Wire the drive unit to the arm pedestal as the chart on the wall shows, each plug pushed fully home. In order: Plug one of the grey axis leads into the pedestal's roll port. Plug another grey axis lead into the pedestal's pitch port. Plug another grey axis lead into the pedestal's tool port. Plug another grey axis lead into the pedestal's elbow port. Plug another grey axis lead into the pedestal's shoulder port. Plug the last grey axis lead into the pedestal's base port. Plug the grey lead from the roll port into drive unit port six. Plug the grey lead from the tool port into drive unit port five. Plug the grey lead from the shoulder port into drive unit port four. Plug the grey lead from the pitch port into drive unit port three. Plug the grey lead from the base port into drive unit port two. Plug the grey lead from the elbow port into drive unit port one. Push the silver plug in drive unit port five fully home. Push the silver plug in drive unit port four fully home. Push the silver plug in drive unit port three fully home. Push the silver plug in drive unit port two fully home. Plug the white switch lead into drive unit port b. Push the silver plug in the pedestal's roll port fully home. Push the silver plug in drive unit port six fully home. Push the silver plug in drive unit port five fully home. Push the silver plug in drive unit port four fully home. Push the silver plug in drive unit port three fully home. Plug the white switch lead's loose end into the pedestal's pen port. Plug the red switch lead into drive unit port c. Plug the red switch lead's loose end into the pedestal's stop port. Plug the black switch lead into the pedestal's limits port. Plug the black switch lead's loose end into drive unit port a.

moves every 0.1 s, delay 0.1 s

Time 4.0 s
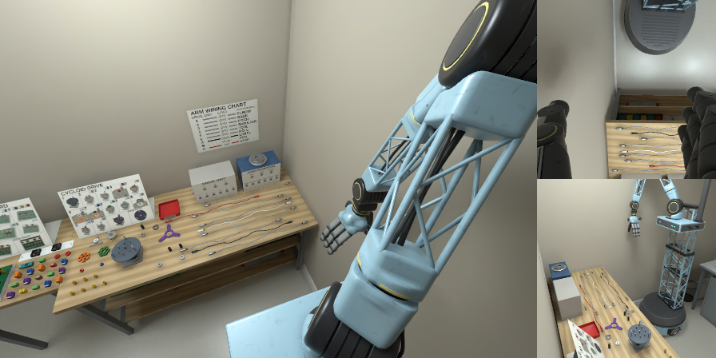C545 R579703369500600500405500469152t500408676i530590678m500590678r470590678e576524331

hold
Ri500503499r500503499
Ri500513494r500513494
Ri500520490r500520490
Ri500528482r500528482
Ri500522485r500522485
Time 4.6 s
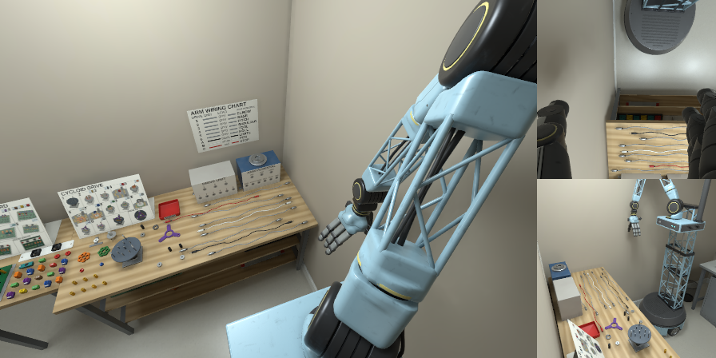C545 R579703369500600500405500469152t500408676i530609669m500590678r470609669e576524331

Ri500515489r500515489
Ri500507494r500507494
hold
Ri500501499r500501499
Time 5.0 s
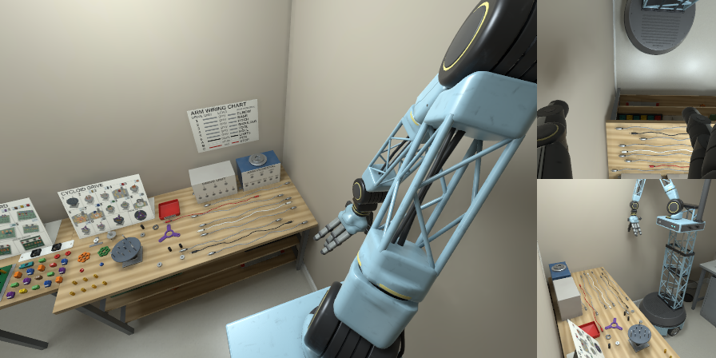C545 R579703369500600500405500469152t500407676i530622660m500590678r470622660e576524331

Rt500504500m500497500
Rt500507500m500493500
Rt500510500m500490500
Rt500511500m500490500
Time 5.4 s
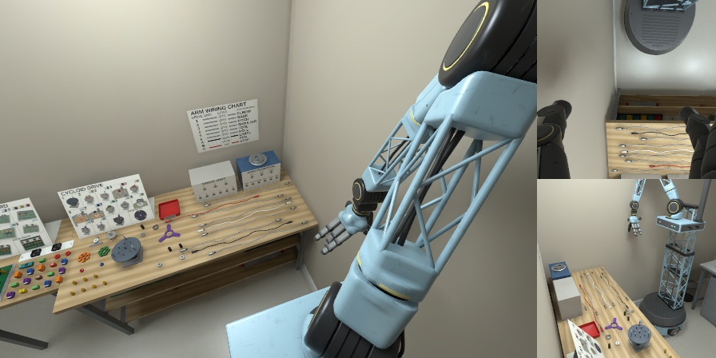C545 R579703369500600500405500469146t500414676i530623659m500583679r470623659e576524331

Rt500510499m500490499
Rt500508499m500489499
Rt500506499m500489499
Rt500506500m500490500
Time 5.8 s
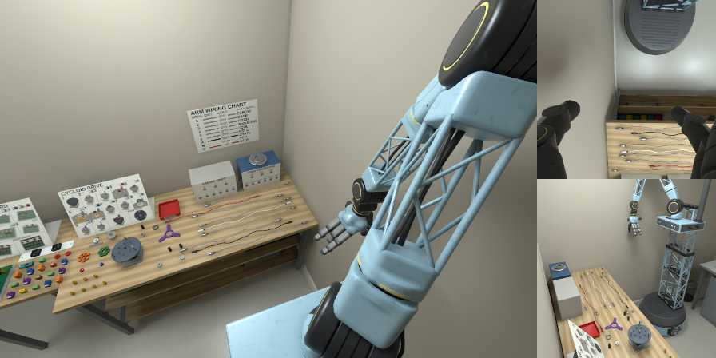C545 R579703369500600500405500469124t500424676i530623659m500571678r470623659e576524331

Rt500507500m500490500
Rt500508500m500489500
Rt500508500m500488500
Rt500509500m500488500
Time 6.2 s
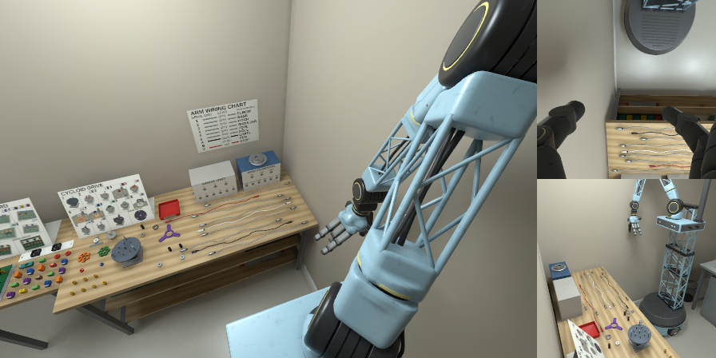C545 R579703369500600500405500469101t500432676i530623659m500557678r470623659e576524331

Rt500509500m500488498
Rt500509500m500488493
Rt500509500m500488488
Rt500509500m500489485
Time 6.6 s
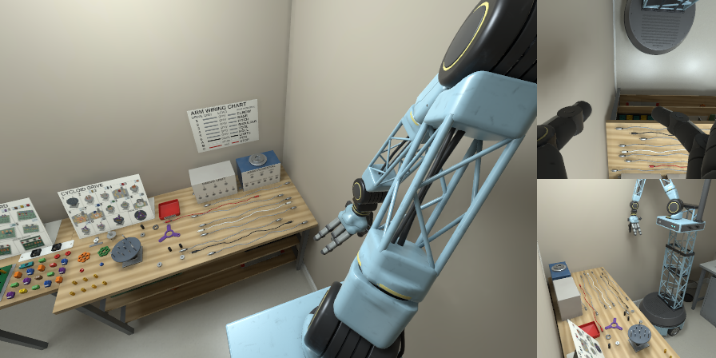C545 R579703369500600500405500469079t500440676i530623659m500543673r470623659e576524331

Rt500509500m500490489
Rt500509497m500490494
Rt500510492m500490498
Rt500511487m500490500
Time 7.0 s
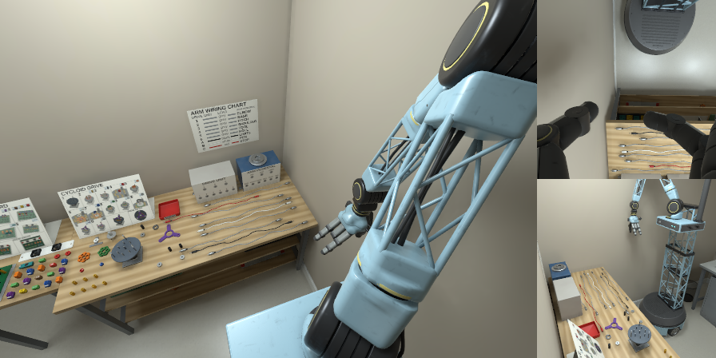C545 R579703369500600500405500469056t500451675i530623659m500530661r470623659e576524331

Rt500511484m500495499
Rt500511489m500495500
Rt500509494m500496500
Rt500507498m500496500
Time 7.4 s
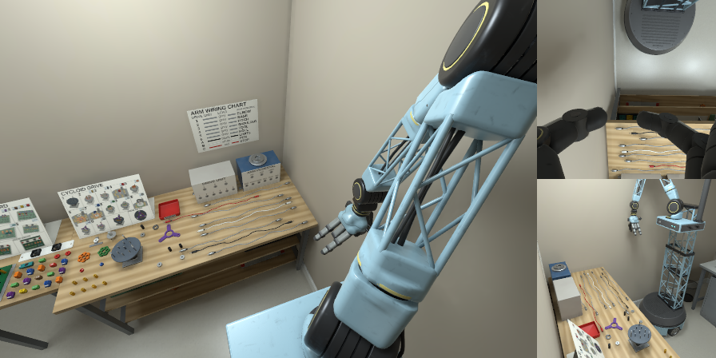C545 R579703369500600500405500469034t500465659i530623659m500522660r470623659e576524331

Rt500506500
Rt500505501
Rt500506501
Rt500505500
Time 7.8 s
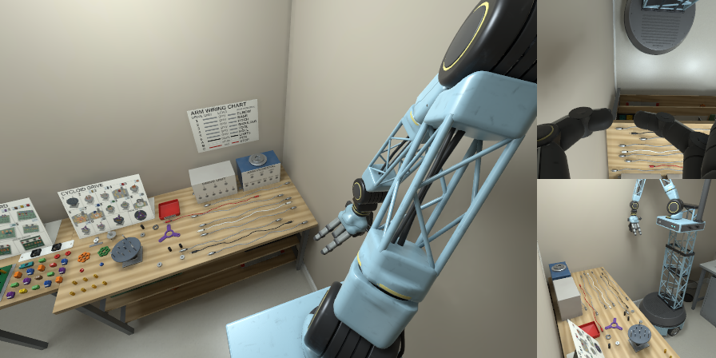C545 R579703369500600500405500469024t500472658i530623659m500519660r470623659e576524331

Rt500505500
Rt500501499m500497499
Rt500504497i500499501m500491496r500499501
Rt500503500i500502498m500501500r500502498
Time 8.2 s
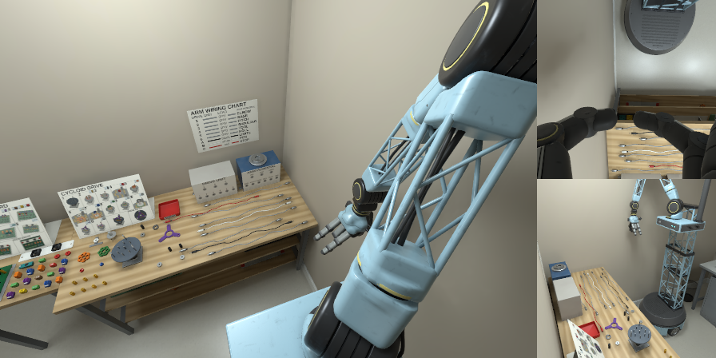C545 R579703369500600500405500469017t500477658i530622659m500516659r470622659e576524331

Rt500503499i500501499m500497499r500501499
Rt500501501i500503497m500505502r500503497
hold
hold
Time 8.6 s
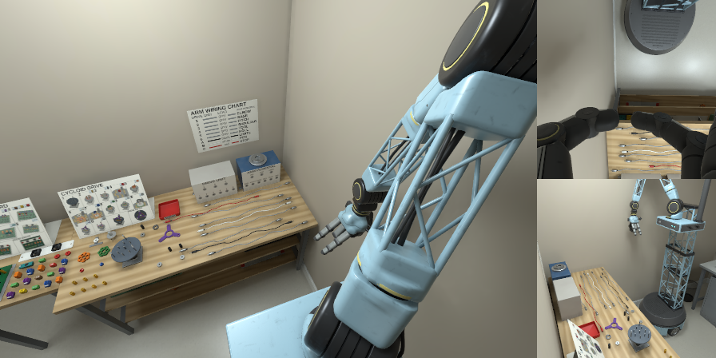C545 R579703369500600500405500469014t500479657i530622660m500516659r470622660e576524331

Ri500504496r500504496 B501500501
B510500506
B524500516
B539501527
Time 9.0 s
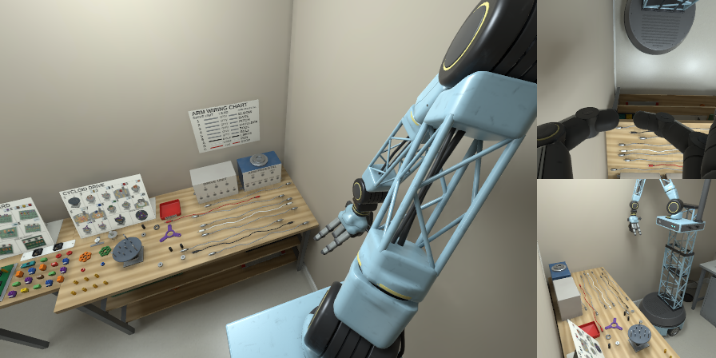C545 R578703370500600501405500469017t500479658i530622659m500519660r470622659e576524331

B551502536
R498500502 B558502539
B559502538
B554502536
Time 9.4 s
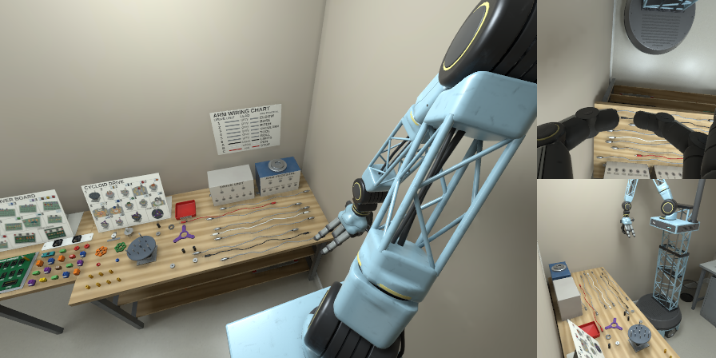C546 R578703369500600500405500469017t500479658i530622659m500519660r470622659e576524331

R500500499 B545501531
B531501520
hold
R502499497
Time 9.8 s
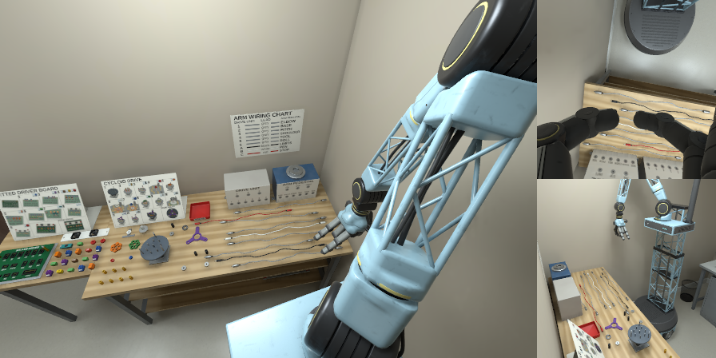C546 R579703369500600500405500469017t500479658i530622659m500519660r470622659e577524329

hold
hold
hold
hold
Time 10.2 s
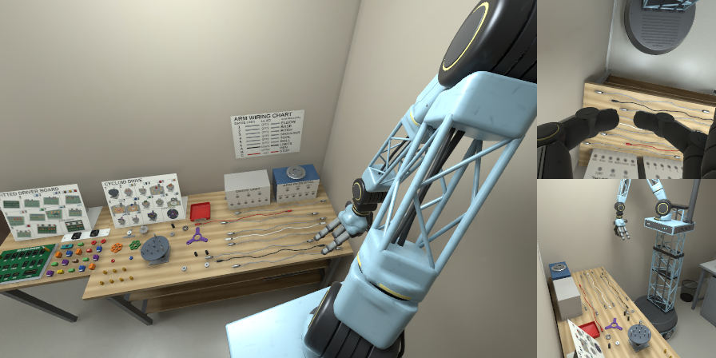C545 R579703369500600500405500469017t500479658i530622659m500519660r470622659e576524331

hold
hold
hold
Re499501495
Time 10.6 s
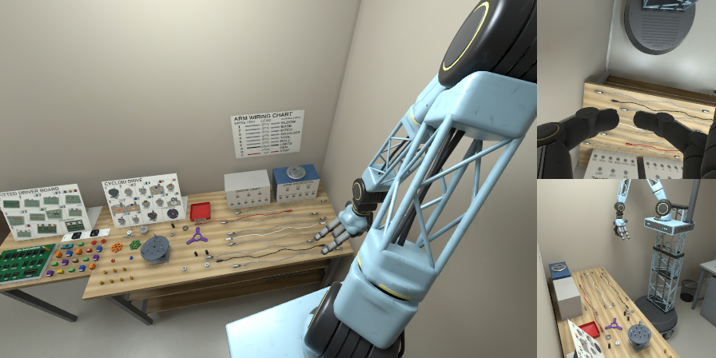C545 R579703369500600500405500469017t500479658i530622659m500519660r470622659e576524331

R500499500e499503491
Re498504487
Re498505485
Re497507483
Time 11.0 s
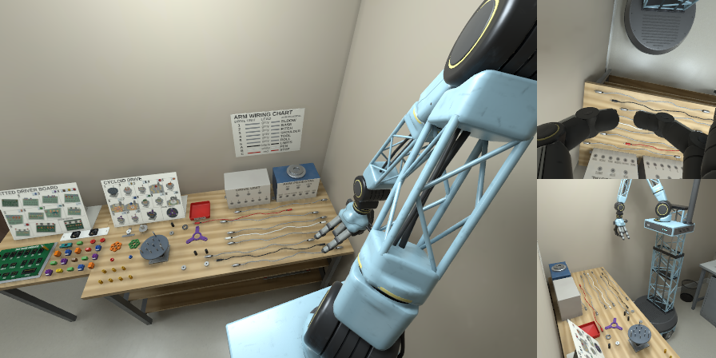C545 R579699369500600500405500469017t500479658i530622659m500519660r470622659e575521326

Re496508481
Re495509479
Re494510478
R500500499e493511478
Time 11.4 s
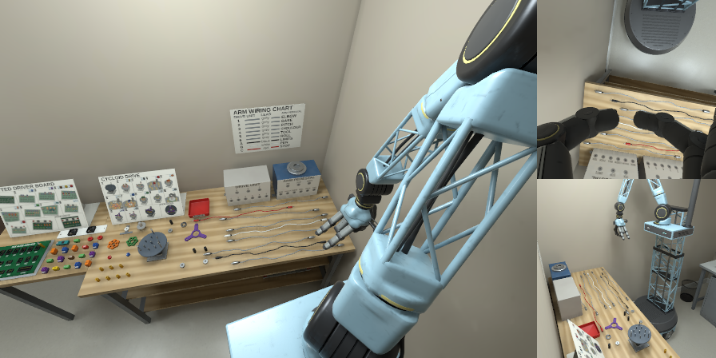C545 R579691369500600500405500469017t500479658i530622659m500519660r470622659e573517318

Re492512479
Re491512480
Re489513481
Re488513481
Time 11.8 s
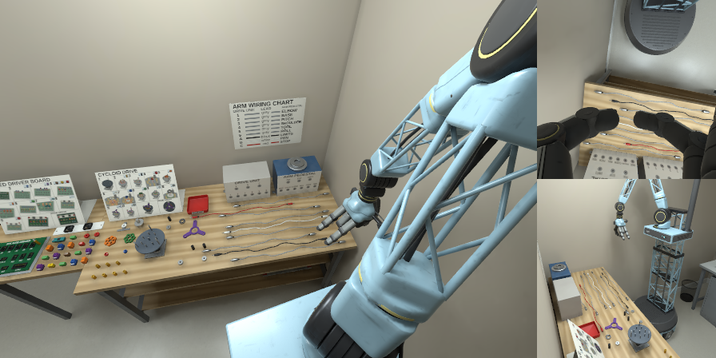C545 R579683369500600500405500469017t500479658i530622659m500519660r470622659e569513310

R499501500e488514482
Re487514483
Re487515484
Re487514485
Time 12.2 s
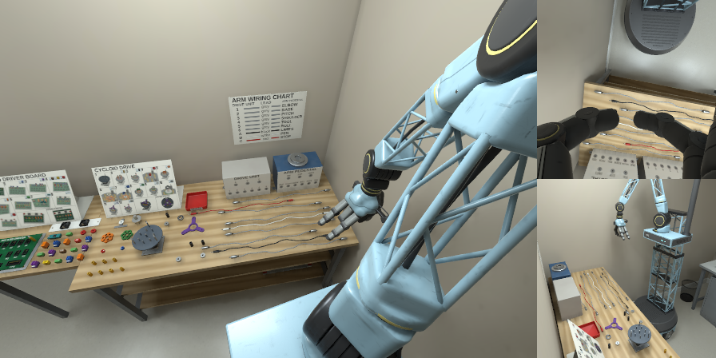C545 R579674369500600500405500469017t500479658i530622659m500519660r470622659e563510303

Re489512488
R500501500e491510492
Re494507495
hold
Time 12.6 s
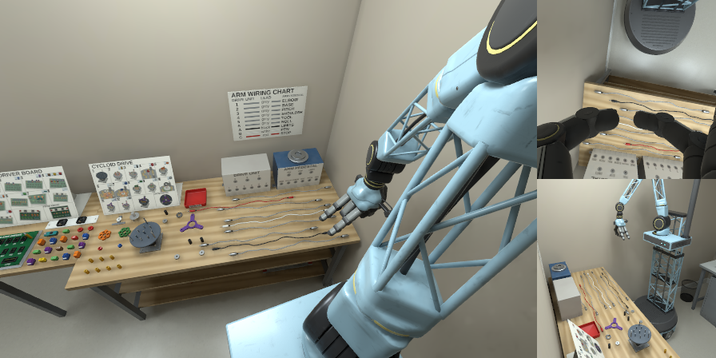C545 R579669369500600500405500469017t500479658i530622659m500519660r470622659e560508299

hold
hold
hold
R499501512499504499500
